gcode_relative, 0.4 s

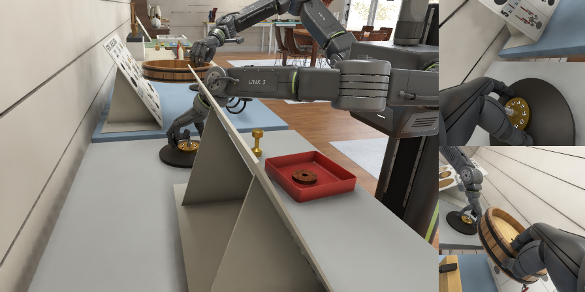R 562 -313 181, 33 29 -90, 67 60 43, 4, tips 14 31 104, 18 48 106, 5 48 105, -10 48 102, -22 55 91. L 656 -7 29, -1 0 -100, -86 50 1, 71, tips 13 3 105, 20 -81 106, 5 -81 106, -8 -33 55, -18 -33 49. Base. Camera 758 753 366, -22 -89 -41, -97 23 1

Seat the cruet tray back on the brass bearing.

T1 G91 G1 X0.0 Y0.0 Z0.0 A0.0 B0.0 C0.0 S0.0
T2 G91 G1 X-0.2 Y0.4 Z11.1 A0.0 B0.0 C0.0 S71.0
T2 M100 (ring) 0.0 -1.3 1.2
